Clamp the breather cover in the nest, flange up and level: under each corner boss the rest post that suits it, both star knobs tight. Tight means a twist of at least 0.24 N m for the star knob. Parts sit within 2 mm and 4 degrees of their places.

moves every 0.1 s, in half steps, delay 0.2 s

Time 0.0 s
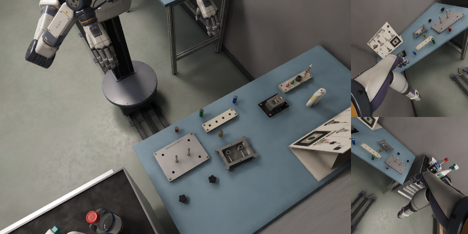C562 R423692426500600500552500414096t515488623i521606624m504606625r487607622l472604602e348698433 L522715487500600500448500586096t515512623i521394624m504394625r487393622l472396602e522723566

hold
R500496500 L500496500
R500488500e500488500 L500488500e500488500
R500476500e500476500 L500476500e500476500
R500464500e500464500 L500464500e500464500
R499454502e502456501 L500454500e501458498
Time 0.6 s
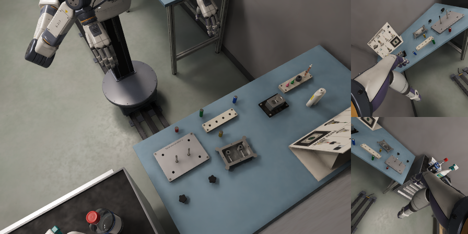C562 R423690426500600500552500414096t515488623i521606624m504606625r487607622l472604602e348695433 L522713486500600500448500586096t515512623i521394624m504394625r487393622l472396602e522721566

R499448502e504452500 L500448500e500452496
R500450500e502452501 L500450500e501454498
R501456498e500454500 L500456500e500456500
R500458500e500458500 L500458500e500458500
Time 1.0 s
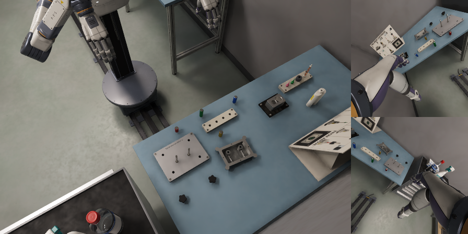C562 R423679426500600500552500415096t515488623i521606624m504606625r487607622l472604602e349686433 L522702486500600500448500586096t515512623i521394624m504394625r487393622l472396602e522711565

R500458500e500458500 L500458500e500458500
R500456500e500458500 L500456500e500458500
R500456500e500456500 L500456500e500456500
R500456500e500456500 L500456500e500456500
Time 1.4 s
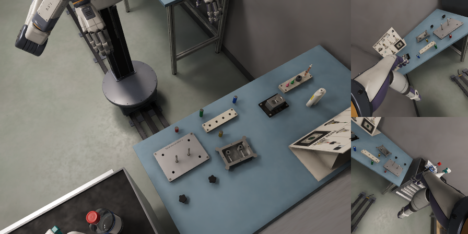C562 R423670426500600500552500414096t515488623i521606624m504606625r487607622l472604602e349676433 L522693486500600500448500585096t515512623i521394624m504394625r487393622l472396602e522702565

R500458500e500458500 L500458500e500456500
R500458500e500458500 L500458500e500458500
R500460500e500458500 L500460500e499458502
R500458500e498456499 L500458500e500456500
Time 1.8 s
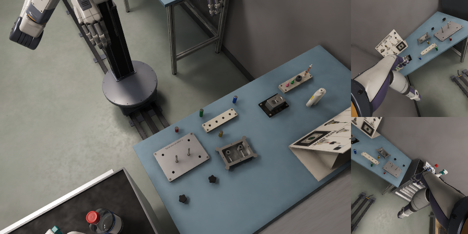C562 R423661426500600500552500414096t515488623i521606624m504606625r487607622l472604602e349667433 L522684486500600500448500585096t515512623i521394624m504394625r487393622l472396602e522693565

R500458500e498458499 L500458500e500458500
R500458500e500458500 L500458500e500458500
R500462500e500460500 L500462500e499460502
R500468500e497464501 L500468500e499462506
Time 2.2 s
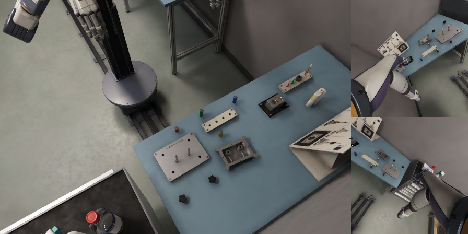C562 R423652426500600500552500414096t515488623i521606624m504606625r487607622l472604602e349658433 L522675486500600500448500585096t515512623i521394624m504394625r487393622l472396602e522684565

R500478500e496474500 L500478500e499472506
hold
hold
hold
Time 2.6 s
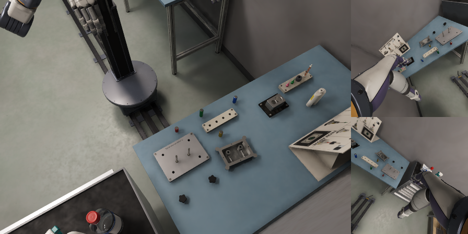C562 R423647426500600500552500414096t515488623i521606624m504606625r487607622l472604602e348653433 L522670487500600500448500585096t515512623i521394624m504394625r487393622l472396602e522678567

hold
hold
hold
B505500500
B513500500
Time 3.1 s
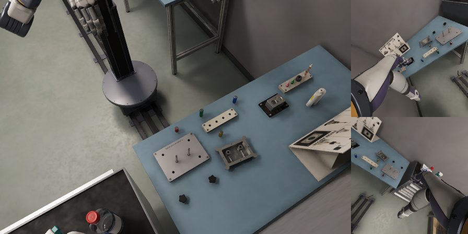C562 R423648426500600500552500414096t515488623i521606624m504606625r487607622l472604602e348653433 L522670486500600500448500585096t515512623i521394624m504394625r487393622l472396602e522678566

B523500500
B532500500
B541500500
B549500500
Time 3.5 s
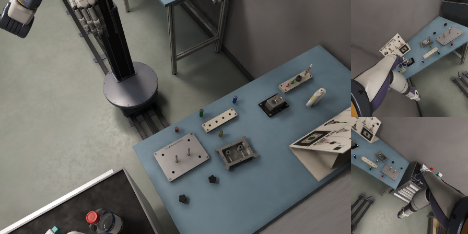C562 R426647421501600500552499414096t515488623i521606624m504606625r487607622l472604602e353653425 L525670482500600500448501585096t515512623i521394624m504394625r487393622l472396602e527678559

B555499500
B561499500
B564500500
B568500500
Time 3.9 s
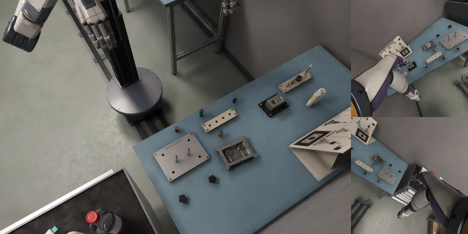C562 R437647402500600500552500414096t515488623i521606624m504606625r487607622l472604602e364653406 L536670462500600500448500585096t515512623i521394624m504394625r487393622l472396602e539678539

B569500500
B570500500
B569500500
B567500499
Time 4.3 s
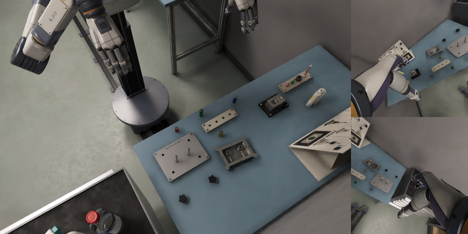C562 R453647376500600500552500414096t515488623i521606624m504606625r487607622l472604602e380653380 L552671437500600500448500585096t515512623i521394624m504394625r487393622l472396602e554678514

B564499499
B560499500
B552500500
B545500500
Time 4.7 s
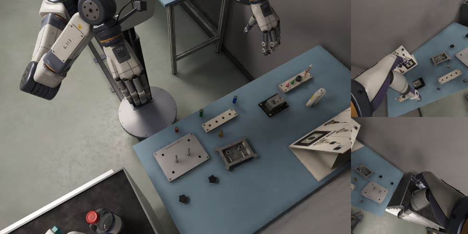C562 R467648352500600500552500414096t515488623i521606624m504606625r487607622l472604602e394653356 L566671412500600500448500586096t515512623i521394624m504394625r487393622l472396602e568678490

B538500500
B530500500
B521500500
B510500500
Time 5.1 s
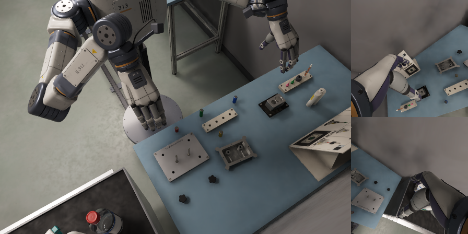C562 R477648336500600500552500414096t515488623i521606624m504606625r487607622l472604602e402653342 L576671396500600500448500586096t515512623i521394624m504394625r487393622l472396602e577678475

B503500496
B500500484
B500500468
B500500452
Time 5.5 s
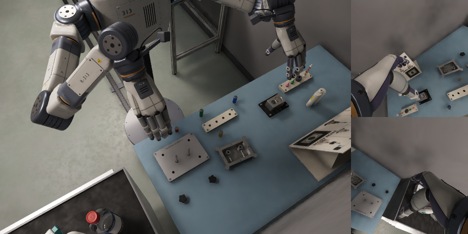C562 R478648332500600500551500414096t515488623i521606624m504606625r487607622l472604602e401653340 L577671391500600500449500586096t515512623i521394624m504394625r487393622l472396602e578678470

B500500440
B500500433
B501500432
B501500435
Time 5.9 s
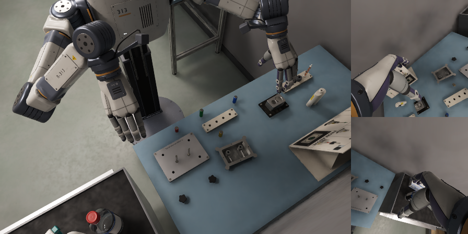C562 R457648328500600500537500407096t515488623i521606624m504606625r487607622l472604602e380653349 L564671372500600500463500593096t515512623i521394624m504394625r487393622l472396602e576678447

B500500442
B499500455
B500500471
B500500488
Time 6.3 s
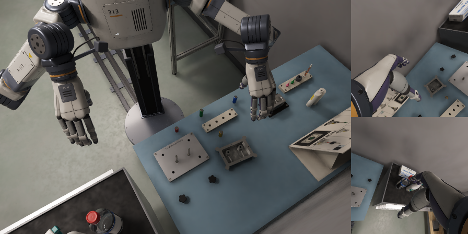C562 R430647328501600500520500402096t515488623i521606624m504606625r487607622l472604602e361653361 L544670351500600500480500598096t515512623i521394624m504394625r487393622l472396602e571678424

hold
hold
hold
hold
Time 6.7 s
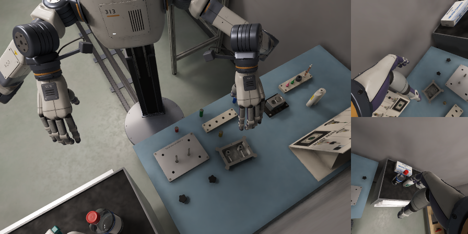C562 R425647328500600500516500401096t515488623i521606624m504606625r487607622l472604602e358653363 L540670348500600500484500599096t515512623i521394624m504394625r487393622l472396602e570678422

hold
hold
hold
hold
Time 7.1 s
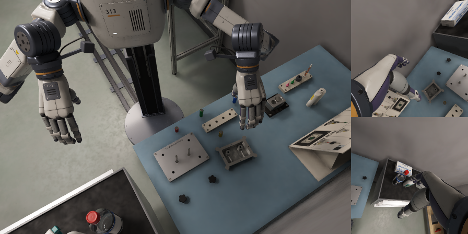C562 R425647328500600500516500401096t515488623i521606624m504606625r487607622l472604602e358653363 L539670348500600500484500599096t515512623i521394624m504394625r487393622l472396602e570678422

hold
Li501500500r500508501l500501501
Li502500500m501500500r500538496l502520507
Lm502500500r502563471l505552498
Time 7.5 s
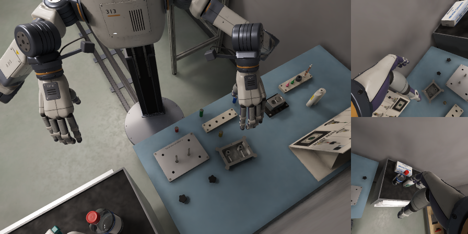C562 R426647328500600500516500401096t515488623i521606624m504606625r487607622l472604602e358653363 L540670348500600500484500599096t515512623i521394624m504394625r487393622l472396602e570678422

Li502500500r502555450l507563471
Lr502528451l505542452
Lr501505472
Ll500500482
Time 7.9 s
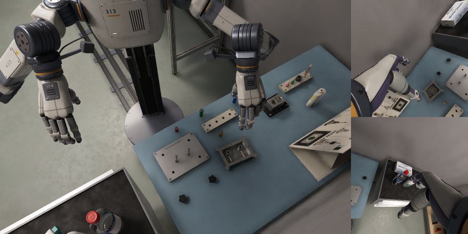C562 R425647328500600500516500401096t515488623i521606624m504606625r487607622l472604602e358653363 L540670348500600500484500599096t515512623i523395624m506394625r489459584l478457590e570678422

Lr500499497
L500510504t500497501i500504501m500502500r500500498l501500498e506500511
L500526509t500489503i499508502m500506501r500500497l501500497e516498532
L501548518t500495501i500505501m500505500r500500499l500500499e523502550
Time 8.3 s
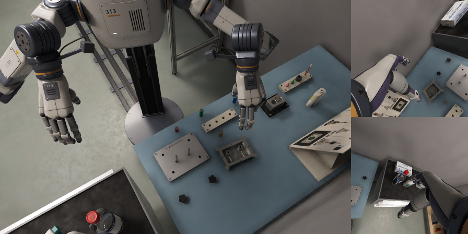C562 R425647328500600500516500401096t515488623i521606624m504606625r487607622l472604602e358653363 L540670348500600500484500599096t515512623i524395624m506394625r490460567l478461561e570678423

L500566524t500497500m500505500
L500578529t500492502i500504501m500504500l500499500
L500580529t500497500i500503500m500504500r500500501l501500500
L498580528t500497500m500505500
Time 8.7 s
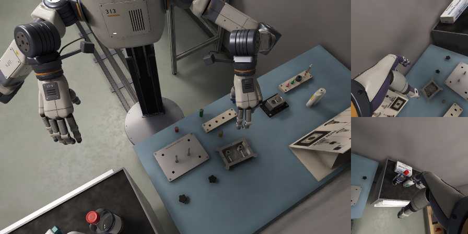C562 R425647329500600500516500401096t515488623i521606624m504606625r487607622l472604602e358653363 L540682352500600500484500599090t515505625i524401626m506400625r490460565l478461560e574681434

L500582529t500501499i500501499
L499580530t500499499i500502499m500504500
L499580530t500498500i500503500m500505500
L500580529t500491500i500504500
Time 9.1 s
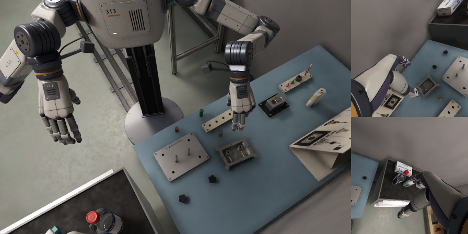C562 R425647328500600500516500401096t515488623i521606624m504606625r487607622l472604602e358653363 L540699358500600500484500599082t515501625i524405626m506405626r490460566l479461560e577684448

L500580529t500496500i500505500m501505500
L500582529t500490500i500510500m501505500
L500580529t500498500i500504500m500505500
L500580529t500491500i500505500m500505500
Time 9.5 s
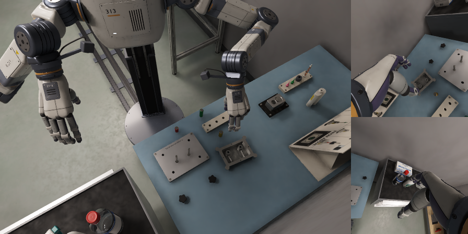C562 R425647328500600500516500401096t515488623i521606624m504606625r487607622l472604602e358653363 L539716364500600500484500599070t515495625i523410625m506411626r490460566l479461560e577685460

L500580529t500498500i500504500m500505500
L502580529t500493500m500505500
L500580529t500498500i500505500m500505500
L501580527t500497500i500504500m500504500
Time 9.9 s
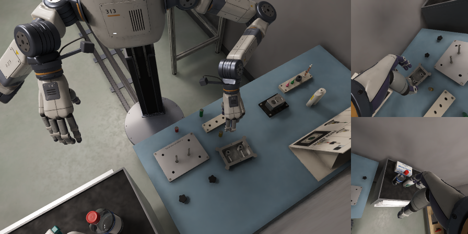C562 R425647328500600500516500401096t515488623i521606624m504606625r487607622l472604602e358653363 L540733370500600500484500599057t515488625i523417626m506417626r490460566l479461560e576686468

L500582524i500502500
L501578518t500489498i500506499m500506498r500500498l500499498
L499568511t500498500i500501500m500501500r501500500l500499500
L500554504r500500501
